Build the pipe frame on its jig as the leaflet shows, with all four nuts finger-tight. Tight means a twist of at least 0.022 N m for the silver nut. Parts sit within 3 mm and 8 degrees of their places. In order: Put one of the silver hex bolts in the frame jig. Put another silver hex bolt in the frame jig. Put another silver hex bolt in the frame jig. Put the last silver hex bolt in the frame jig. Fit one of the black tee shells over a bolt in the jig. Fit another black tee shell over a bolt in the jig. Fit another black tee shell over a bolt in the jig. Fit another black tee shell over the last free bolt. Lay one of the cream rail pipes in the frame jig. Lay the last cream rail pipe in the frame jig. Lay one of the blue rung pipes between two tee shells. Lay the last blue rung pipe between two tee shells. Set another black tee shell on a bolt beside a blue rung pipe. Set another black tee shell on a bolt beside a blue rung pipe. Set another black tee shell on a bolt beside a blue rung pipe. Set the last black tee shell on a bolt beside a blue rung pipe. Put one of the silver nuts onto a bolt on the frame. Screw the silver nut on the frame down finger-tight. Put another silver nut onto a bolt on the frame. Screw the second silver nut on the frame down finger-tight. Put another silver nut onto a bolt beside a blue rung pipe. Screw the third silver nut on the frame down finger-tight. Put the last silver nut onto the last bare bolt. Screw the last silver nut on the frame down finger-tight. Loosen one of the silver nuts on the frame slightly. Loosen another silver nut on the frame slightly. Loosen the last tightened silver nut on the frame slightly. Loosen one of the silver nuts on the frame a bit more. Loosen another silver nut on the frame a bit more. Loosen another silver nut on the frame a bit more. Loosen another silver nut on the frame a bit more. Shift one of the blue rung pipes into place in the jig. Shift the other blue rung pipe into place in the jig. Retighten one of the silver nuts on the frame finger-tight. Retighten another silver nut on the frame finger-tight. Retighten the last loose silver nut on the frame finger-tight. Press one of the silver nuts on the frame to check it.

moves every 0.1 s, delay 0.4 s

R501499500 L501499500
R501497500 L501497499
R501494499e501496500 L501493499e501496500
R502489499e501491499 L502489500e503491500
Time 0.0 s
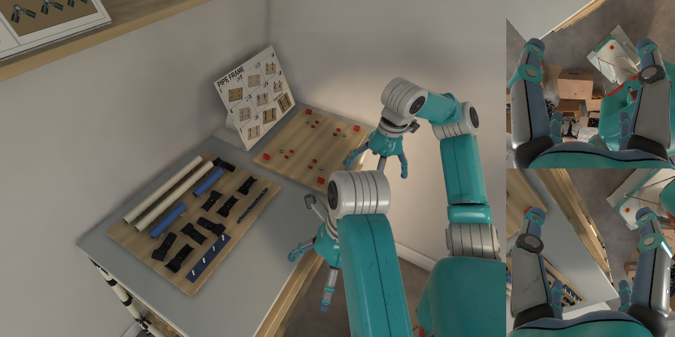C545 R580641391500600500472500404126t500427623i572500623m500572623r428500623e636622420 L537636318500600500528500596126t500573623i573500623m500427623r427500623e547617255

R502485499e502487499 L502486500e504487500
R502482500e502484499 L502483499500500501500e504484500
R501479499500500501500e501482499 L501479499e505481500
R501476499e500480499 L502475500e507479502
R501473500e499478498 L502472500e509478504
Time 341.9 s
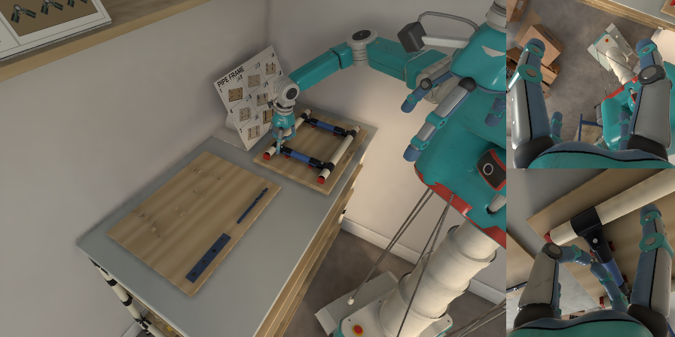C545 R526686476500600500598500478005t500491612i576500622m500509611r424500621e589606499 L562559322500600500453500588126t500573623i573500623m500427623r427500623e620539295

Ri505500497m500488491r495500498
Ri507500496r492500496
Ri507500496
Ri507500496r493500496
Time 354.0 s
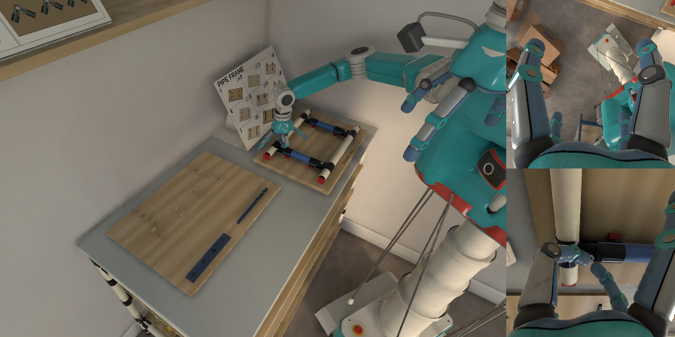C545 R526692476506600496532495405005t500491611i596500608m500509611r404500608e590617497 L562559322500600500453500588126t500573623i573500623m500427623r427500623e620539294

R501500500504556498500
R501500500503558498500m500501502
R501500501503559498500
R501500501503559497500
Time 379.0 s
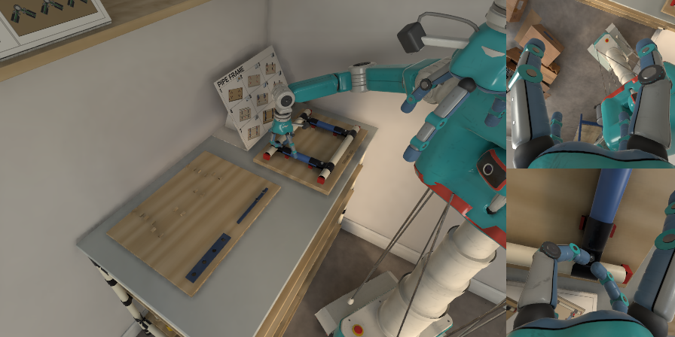C545 R526693476506600497424502435007t500490612i596500608m500510612r404500608e593627495 L562559322500600500453500588126t500573623i573500623m500427623r427500623e620539295

R501499500497446502500
R500499500498466501500
hold
hold
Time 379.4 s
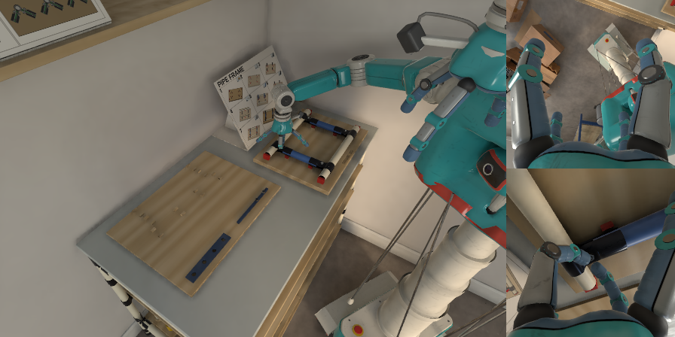C545 R526693476506600496502496400006t500490612i596500608m500510612r404500608e591622496 L562559322500600500453500588126t500573623i573500623m500427623r427500623e620539295

hold
R501502501
R501506501500504500500
R500504501501524499500
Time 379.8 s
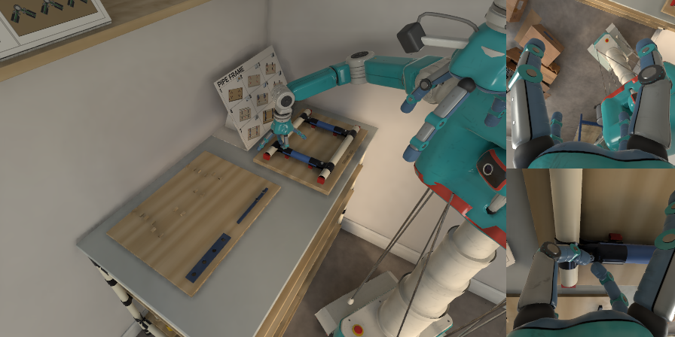C545 R526693476506600496532495405006t500490612i596500608m500510612r404500608e590621496 L562559322500600500453500588126t500573623i573500623m500427623r427500623e620539295

R501501501503546498500
R501500501504557498500t500501500
R501500500503559498500e505513496
R501500500503559498500
R501500500503559497500m500501502
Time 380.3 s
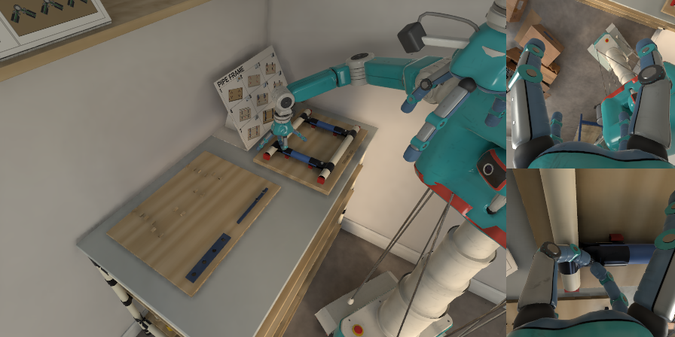C545 R526694476506600496507496400006t500490612i596500608m500509610r404500608e591623496 L562559322500600500453500588126t500573623i573500623m500427623r427500623e620539295

R500500500504559497500
R500499500504555498500t500500499
R501496500502534499500
R501493500500508499500m500502502
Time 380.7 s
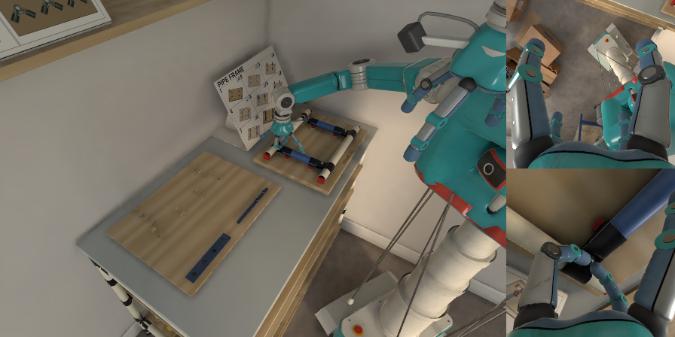C545 R526694476505600496427501431005t500491612i596500608m500509610r404500608e593628494 L562559322500600500453500588126t500573623i573500623m500427623r427500623e620539294

R501493500499478500500
R500495500497454502500m500500499
R501497501496444502500
R501498501496442502500
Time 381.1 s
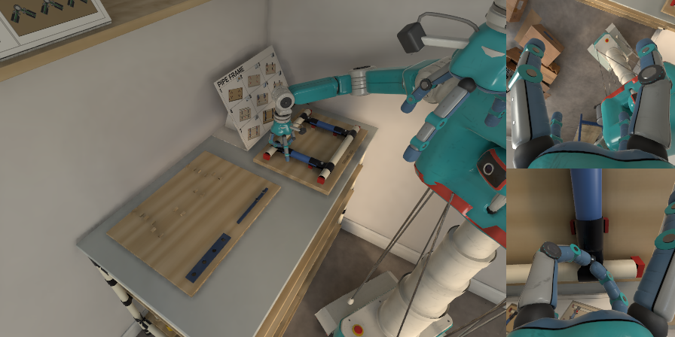C545 R526694477506600496401505487005t500491611i596500608m500509612r404500608e593631493 L562559322500600500453500588126t500573623i573500623m500427623r427500623e620539294

R501499500497442503500
R500498500497442503500
R500498500496442502500
R500500500497446502500
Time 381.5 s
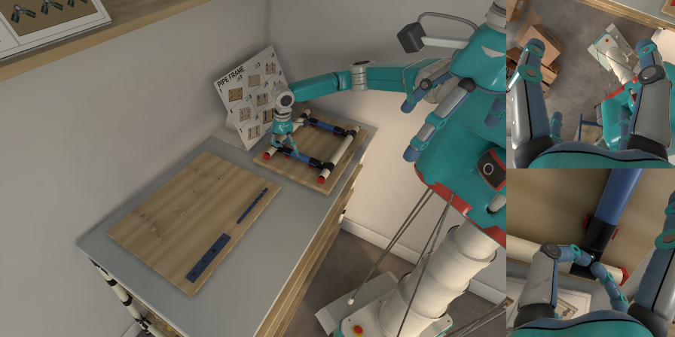C545 R526692477506600496431502427005t500491611i596500608m500509611r404500608e592625495 L562559322500600500453500588126t500573623i573500623m500427623r427500623e620539294

R500503500498466502500
R501506500499492500500
R501504501501523499500e502511497
R501500500503547498500
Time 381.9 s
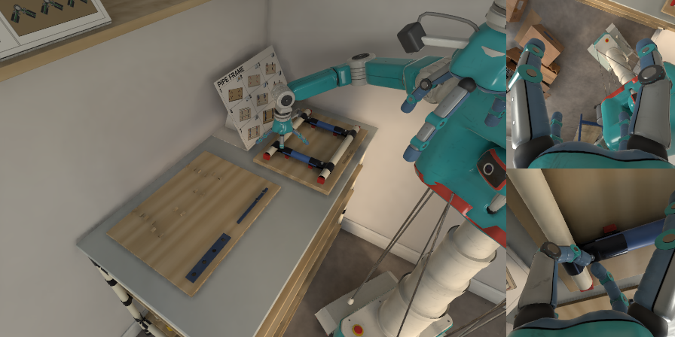C545 R526693477506600496512495401005t500491611i596500608m500509611r404500608e591621496 L562559322500600500453500588126t500573623i573500623m500427623r427500623e620539294

R501500500504557498500m500501502
R500499500504559498500
R500499500503559498500
R500500500503559498500
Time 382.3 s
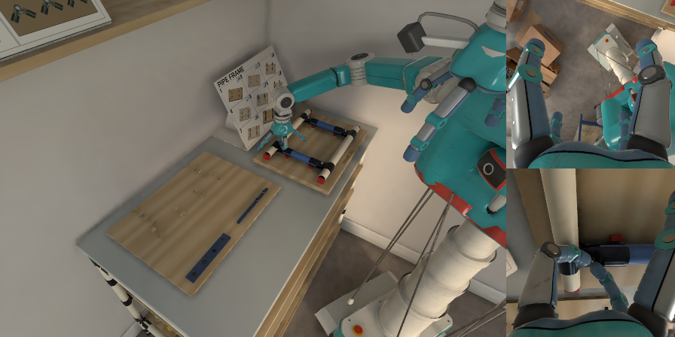C545 R526695477506600496507496400005t500491611i596500608m500509610r404500608e591624495 L562559322500600500453500588126t500573623i573500623m500427623r427500623e620539295

R500500501503559497500m500502503
R501499501503555497500t500500501
R501499501502534499500m500503503
R501500500501512500500
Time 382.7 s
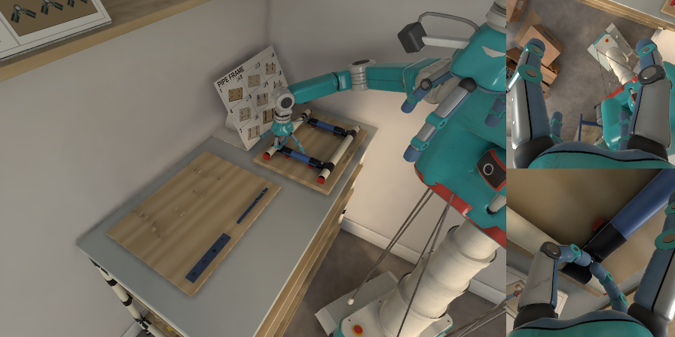C545 R526695476505600496427501431004t500490611i596500608m500508610r404500608e593629494 L562559322500600500453500588126t500573623i573500623m500427623r427500623e620539295

hold
Rm500503503
Rt500496500m500508502
R501499500t500494500m500510502
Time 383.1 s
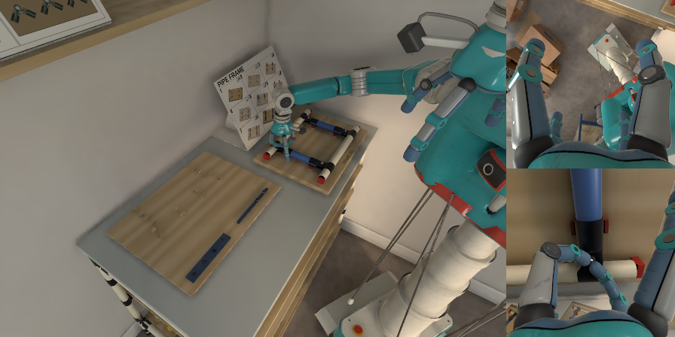C545 R526694477505600496401505487004t500491611i596500608m500508611r404500608e594632493 L562559322500600500453500588126t500573623i573500623m500427623r427500623e620539295

R501497501500496500500t500493500m500511502
R500496501499476501500m500506502
R500495500497454502500t500499500m500499499
R501496500497444502500t500501500
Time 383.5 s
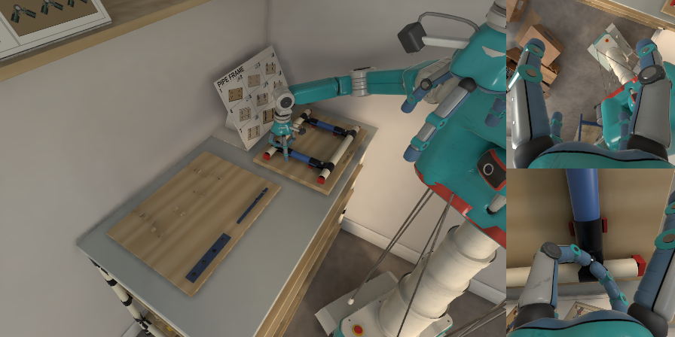C545 R526694476505600496401505488007t500489611i596500608m500510611r404500608e594632493 L562559322500600500453500588126t500573623i573500623m500427623r427500623e620539295

R501498500497442502500t500502500
R500498500497442502500m500498499
R500498500496441502500
R501500500496442502500
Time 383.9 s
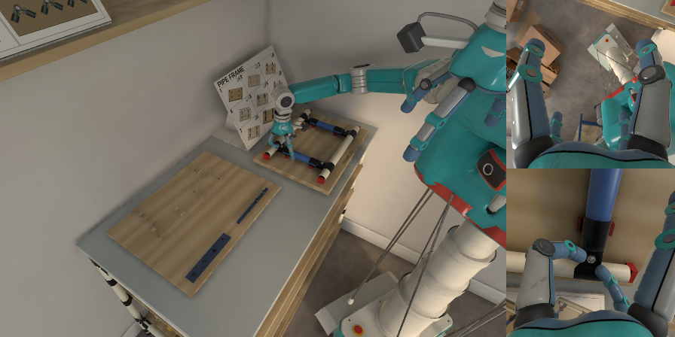C545 R526693477506600496417502444019t500484611i596500608m500517612r404500608e593628495 L562559322500600500453500588126t500573623i573500623m500427623r427500623e620539295

R501501500497446502500
R500500500498466502500
hold
hold
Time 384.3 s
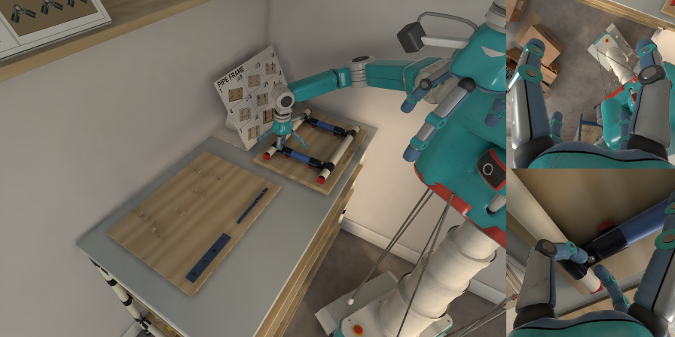C545 R526693476506600496491497400016t500486611i596500608m500515611r404500608e591623496 L562559322500600500453500588126t500573623i573500623m500427623r427500623e620539295

R501498501500500500500
hold
hold
R500500500t500504500m500496500
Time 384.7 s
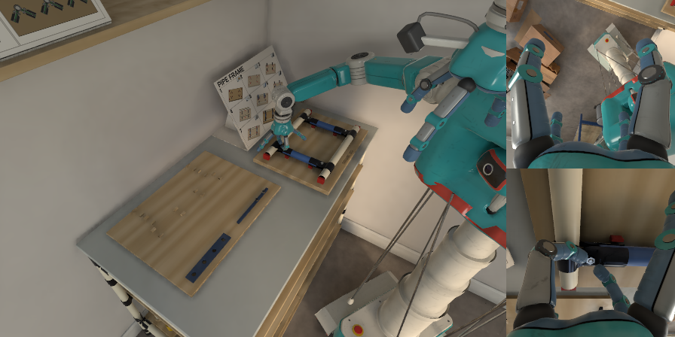C545 R526694476506600496532494405015t500486611i596500608m500515611r404500608e591622496 L562559322500600500453500588126t500573623i573500623m500427623r427500623e620539295

R500501500m500495500
R501500500500502500500t500504500
R501500500501507499500t500505500m500496501
R501500500502527499500m500496501
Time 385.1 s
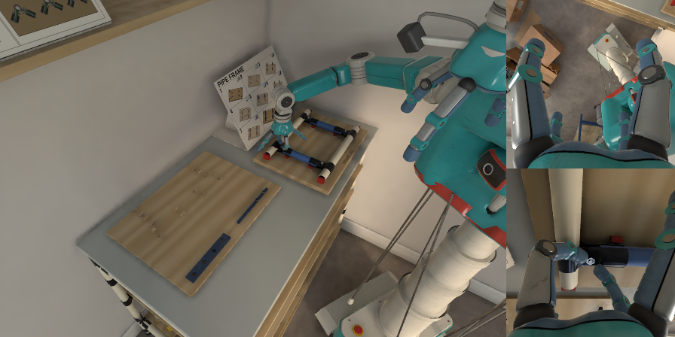C545 R526694477506600496532494405015t500486611i596500608m500514611r404500608e591622496 L562559322500600500453500588126t500573623i573500623m500427623r427500623e620539295

R501500501503547499500t500505500m500496501e504512497
R501500500503555498500t500502498m500499499
R501500500503557497500t500505496i499500501m500494496r503500503
R500501500503558497500t500505495i497500503m500493495r505500504
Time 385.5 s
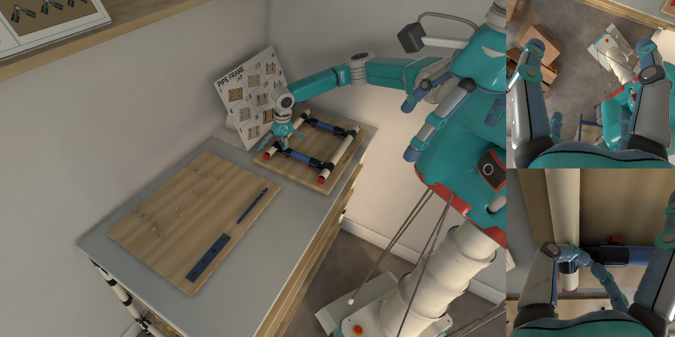C545 R526695476506600497522495403004t500491611i596500608m500509610r404500608e591623496 L562559322500600500453500588126t500573623i573500623m500427623r427500623e620539295

R500500500503558498500t500506495i496500503m500492495r505500504
R501500501504558498500t500507495i495500504m500491494r505500504
R500500501503554498500i495500504r505500504
R500500501502533499500t500508494i495500504m500490493r505500504
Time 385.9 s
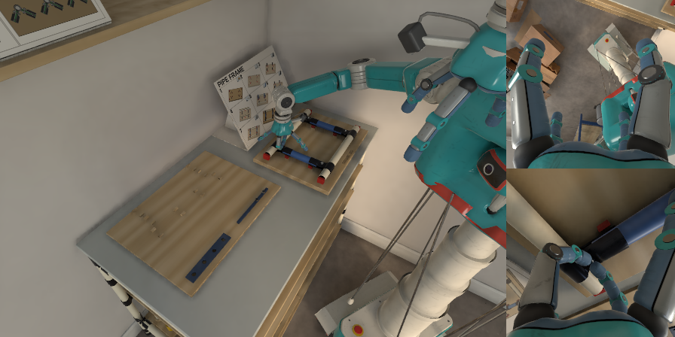C545 R526694477506600496443500418003t500492612i595500609m500508610r405500609e592628494 L562559322500600500453500588126t500573623i573500623m500427623r427500623e620539295

R501500500501512499500t500509493i494500504m500489492r506500504
hold
Ri494500504m500488492r503500502
Rt500507495i496500502m500491494r502500501
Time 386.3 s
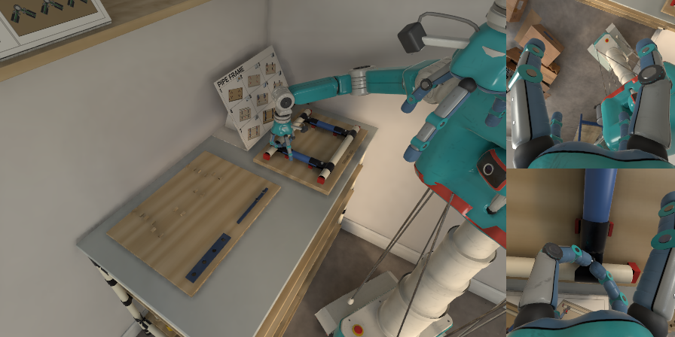C545 R526694477506600496401505484003t500492612i590500613m500508610r411500614e594632492 L562559322500600500453500588126t500573623i573500623m500427623r427500623e620539295

R500499500t500502498i501500500m500497498r499500500
R500497500499496501500t500499500i503500498m500501500
R500496500498475501500t500498500m500502500
R500495500497454502500t500496500m500504500
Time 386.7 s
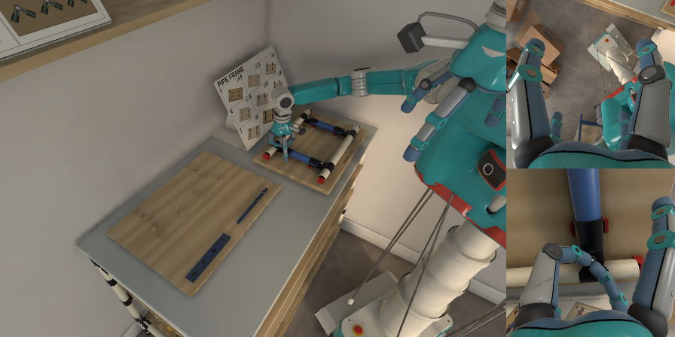C545 R526694477506600497401506488002t500492612i584500617m500508610r416500618e594632492 L562559322500600500453500588126t500573623i573500623m500427623r427500623e620539295

R501496500497445502500t500494500i504500497m500505501r497500498
R501497500497442502500i507500495r496500497
R500498500497442502500i507500495m500503501r496500497
R500498500496442503500i506500496r497500497
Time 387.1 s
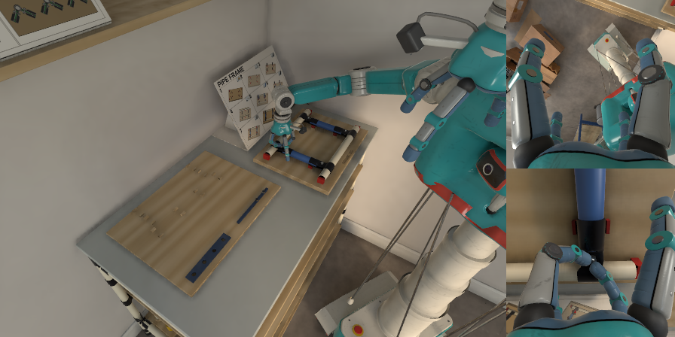C545 R526694477506600496407504463005t500491612i586500616m500509610r415500617e593629494 L562559322500600500453500588126t500573623i573500623m500427623r427500623e620539295

R501500500496442503500i504500497r491500493
R501501501497446502500i503500498
R501500501498466501500
hold
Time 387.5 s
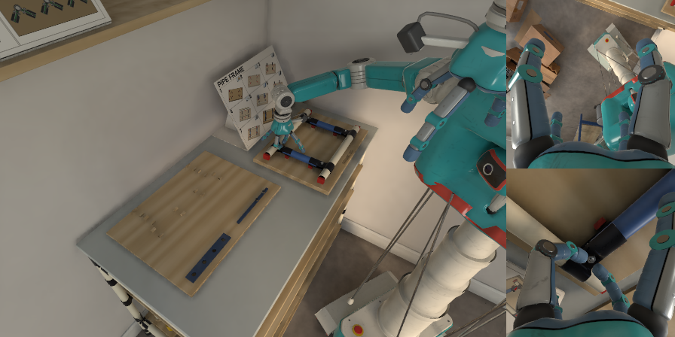C545 R526694477506600497469499405014t500486612i592500612m500513611r412500616e592624496 L562559322500600500453500588126t500573623i573500623m500427623r427500623e620539295

Rr497500497
R501499500500500500500m500501500
hold
Rt500505500m500496500r498500498
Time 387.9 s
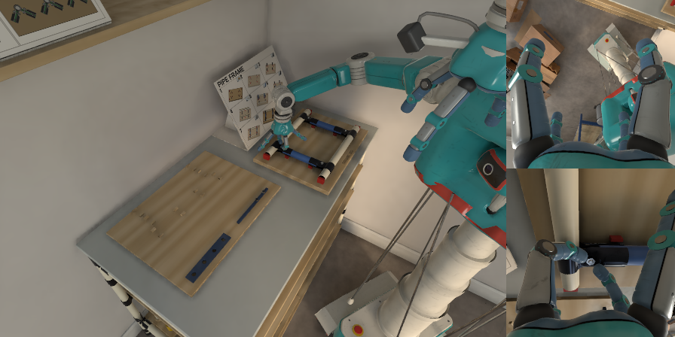C545 R526694477506600496532495405015t500485611i596500609m500514611r406500610e591622496 L562559322500600500453500588126t500573623i573500623m500427623r427500623e620539295

R500500500
R500501499t500505500m500496501
R500501500500502500500t500505500m500496501
R500500500500504500500t500505500m500496501
R501500500500504500500t500500499m500496501
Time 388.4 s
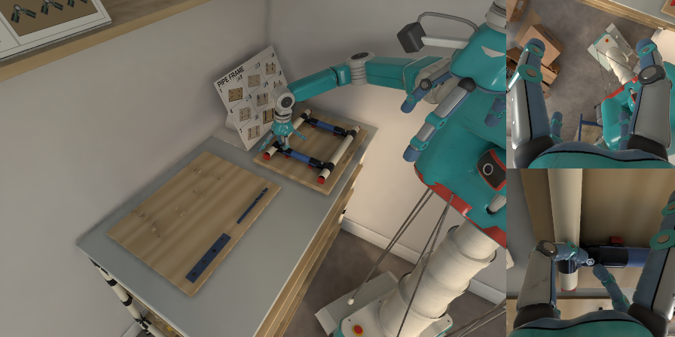C545 R526694477506600496532494405009t500489612i596500609m500511611r406500611e591622496 L562559322500600500453500588126t500573623i573500623m500427623r427500623e620539295

R501501500501507500500t500503497m500497498r498500498
R501501500501519499500t500505496i498500501m500496496r499500499
R501501500502531498500t500506496i498500502m500497497r500500499
R500501500502537498500i496500503r500500499
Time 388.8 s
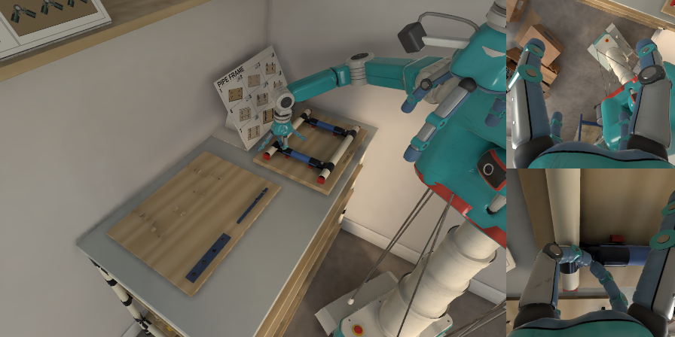C545 R526694476506600496528495404003t500491613i596500609m500508611r406500611e591622496 L562559322500600500453500588126t500573623i573500623m500427623r427500623e620539295

R500500500502538499500r499500499e503511496
R500500499502538499500
R500499498502538499500i498500502m500497499r498500498
R500499498502538499500t500504497i498500502m500497499r498500499
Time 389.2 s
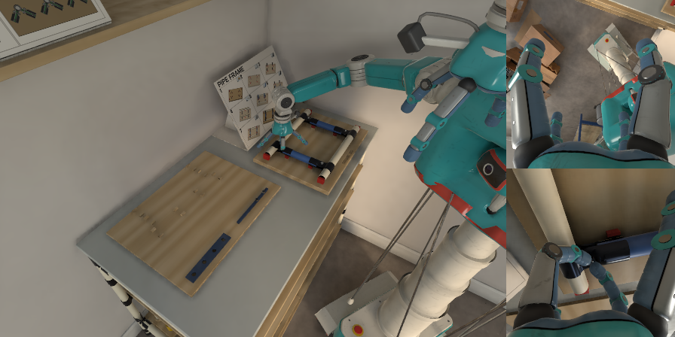C545 R526695477506600496488497401002t500492611i594500610m500507609r409500613e591624495 L562559322500600500453500588126t500573623i573500623m500427623r427500623e620539295

R499499498502538499500t500505497i497500502m500497499
R499499499502537499500t500506496i499500500m500496498r499500499
R499499499502535499500i499500500m500495497
R499499498501522499500t500507495i498500501r502500501
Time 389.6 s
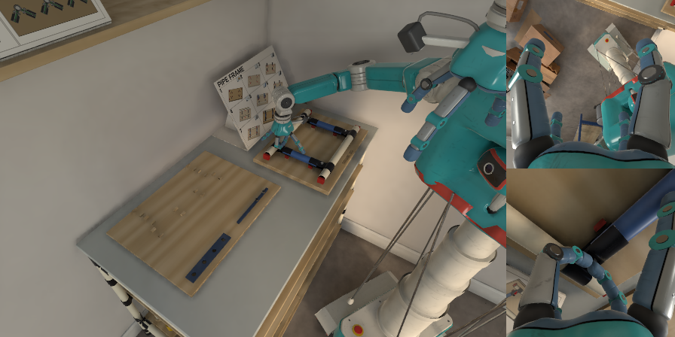C545 R526695477506600496436501423000t500493610i591500613m500504607r410500614e593628494 L562559322500600500453500588126t500573623i573500623m500427623r427500623e620539294

R499499498500508500500t500508495i497500502m500494496r503500502
Rt500508494m500493495r504500503
Rt500509494i498500502r504500503
Rm500492495
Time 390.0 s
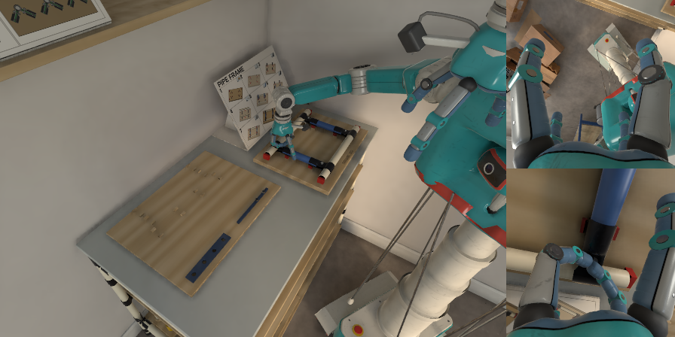C545 R527695477506600497408504460000t500493611i589500614m500503607r409500613e593631493 L562559322500600500453500588126t500573623i573500623m500427623r427500623e620539294

R498498498t500505496i501500499m500496497r500500499
R498497498499497500500t500498499i506500495m500505501r494500495
R498496499498479501500t500493500i510500492m500510503r490500492
R499495499498461502500t500492500m500511503
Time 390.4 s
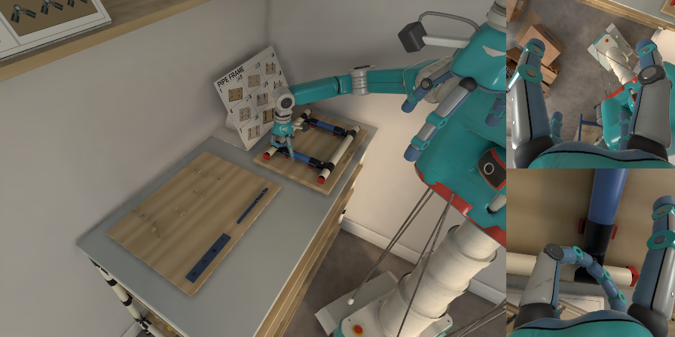C545 R527695477506600497408504461000t500494611i586500616m500503608r414500616e594631493 L562559322500600500453500588126t500573623i573500623m500427623r427500623e620539294

R500495500498453502500i505500497m500508503
R501497500497451502500i502500498
R501498501497451502500
R501499500497451502500
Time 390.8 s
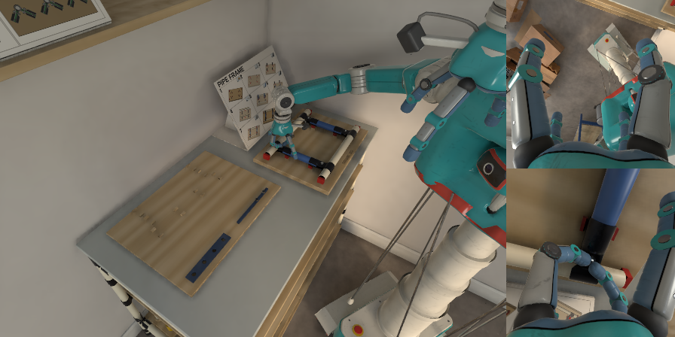C545 R526694476506600496424502435009t500488611i594500610m500510610r406500610e593629494 L562559322500600500453500588126t500573623i573500623m500427623r427500623e620539294

R500500500497451502500t500501500i503500497
R500501501497454502500i503500497
R500500500498472501500
R501499500500490500500i503500497
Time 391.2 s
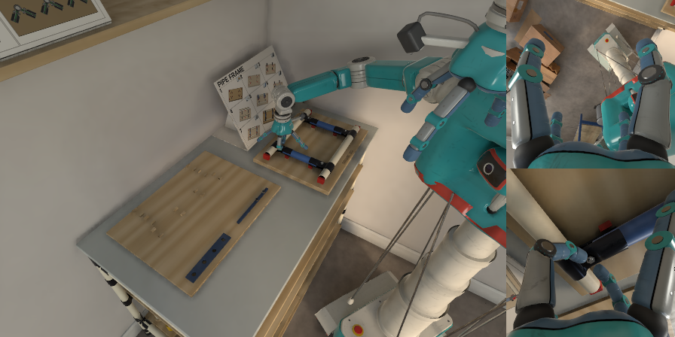C545 R526694476506600496488497401016t500485611i593500611m500514611r404500609e592624496 L562559322500600500453500588126t500573623i573500623m500427623r427500623e620539294

hold
hold
R501499500501522500500
R501499500502543499500
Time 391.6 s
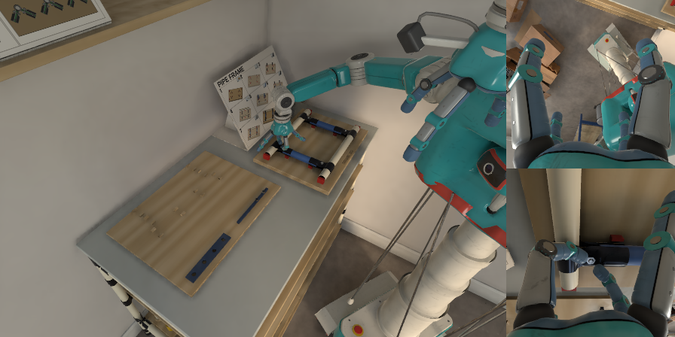C545 R526694476506600496532495405015t500486611i593500611m500514611r404500609e591622496 L562559322500600500453500588126t500573623i573500623m500427623r427500623e620539294

R500499500503550498500
R500498500503547498500
R500498500502529499500
hold
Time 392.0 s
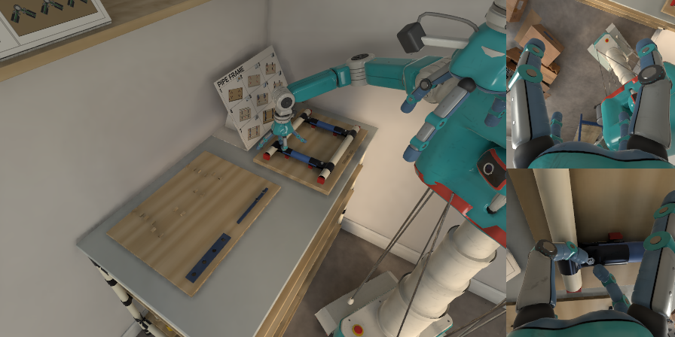C545 R526694476506600496501496400015t500486611i593500611m500514611r404500609e591623496 L562559322500600500453500588126t500573623i573500623m500427623r427500623e620539294

R500498500500501500500
hold
Rt500504500i503500497m500496500
R501500501m500495500
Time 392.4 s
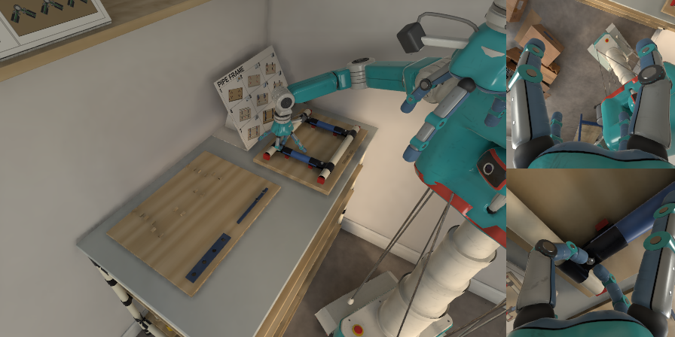C545 R526694476506600497457500410015t500486611i593500611m500514611r404500609e592626495 L562559322500600500453500588126t500573623i573500623m500427623r427500623e620539294

Rt500504500m500495500
R501500500500501500500t500504500m500495500
R500499500500502500500t500504501m500495500
R500499500500502500500t500501499m500497498
R501500500500505500500t500503497i502500498m500494495r502500502
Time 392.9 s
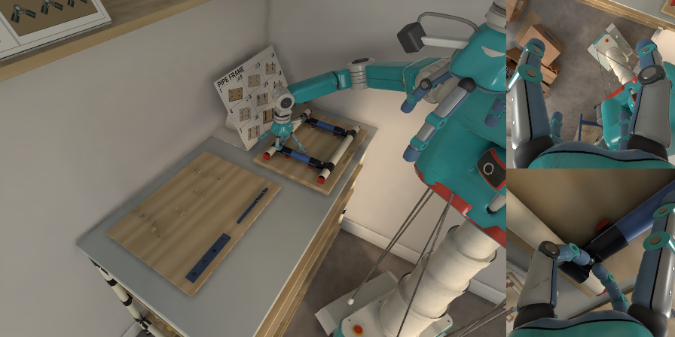C545 R526695476506600497457499410007t500490611i593500612m500510611r404500609e592626495 L562559322500600500453500588126t500573623i573500623m500427623r427500623e620539294

R501500500501517499500t500505496i501500499m500492494
R501499501502529499500t500505497m500493496r503500503e503510497
R500499501502534499500t500506497i501500499m500492495r504500503
R501499500501532499500i501500499m500491494r505500504
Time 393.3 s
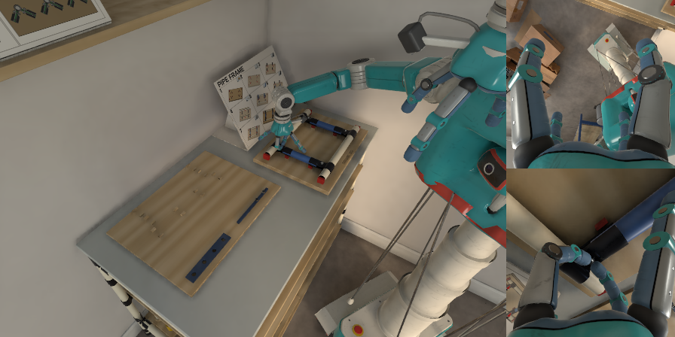C545 R526695476506600496453499412005t500491611i592500612m500509611r404500609e592626495 L562559322500600500453500588126t500573623i573500623m500427623r427500623e620539294

R501499500501520499500
Rt500507495i501500499m500489493r505500503
R500500500500501500500i501500499m500488492r504500503
Rt500508494i501500499m500487491r504500503
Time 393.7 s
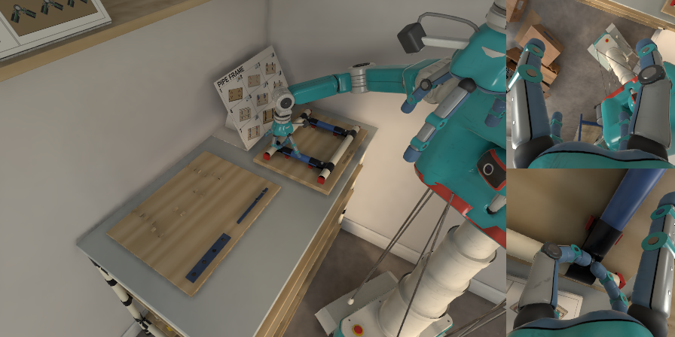C545 R526695476506600496418502442005t500491611i590500614m500509612r409500613e593630493 L562559322500600500453500588126t500573623i573500623m500427623r427500623e620539294

hold
Rt500507495i501500499m500489493r502500501
R501499500t500502499i501500499m500496498r500500499
Rt500499500m500501500r498500499
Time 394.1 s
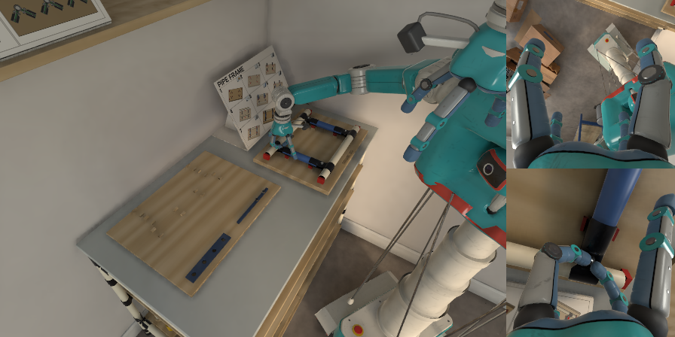C545 R526695476506600496415503448005t500491612i588500616m500509612r413500616e593630493 L562559322500600500453500588126t500573623i573500623m500427623r427500623e620539294

R500498501t500498500m500502500
Rt500496500m500504500
Rt500495500m500505500
Ri505500496r497500497
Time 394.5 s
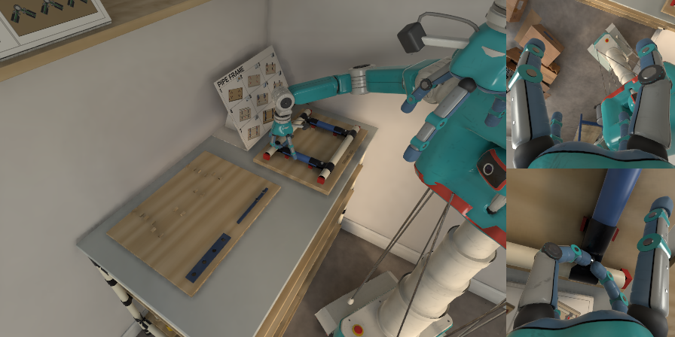C545 R526695476506600496415503448005t500491612i585500617m500509612r414500616e593630493 L562559322500600500453500588126t500573623i573500623m500427623r427500623e620539294

Ri509500493r496500497
Ri508500494r494500495
R501498500500497500500r494500495
R501498500499482501500r496500496
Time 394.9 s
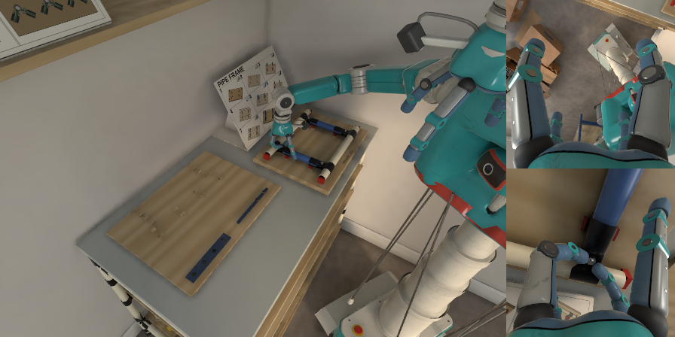C545 R526695477506600496415503448014t500486612i585500618m500514611r412500616e593630493 L562559322500600500453500588126t500573623i573500623m500427623r427500623e620539294

R501498500498465501500r497500497
R501498500498457501500i503500497
R500498500497456502500i503500497r494500495
R500499500497456502500
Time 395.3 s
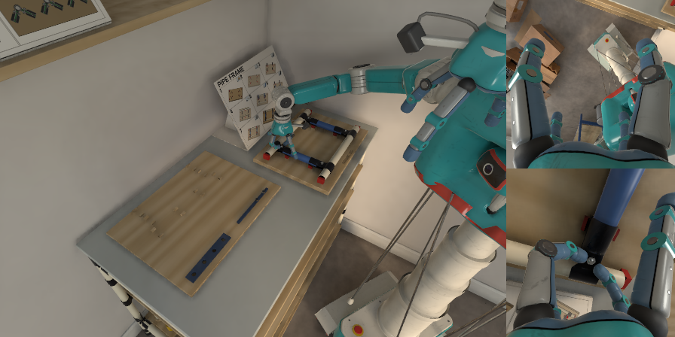C545 R526694476506600496422502438016t500486612i590500614m500515612r408500612e593629494 L562559322500600500453500588126t500573623i573500623m500427623r427500623e620539294

R500499501497456502500r495500495
R501498500497456502500r498500498
R500498500498459502500
R501499500499475501500
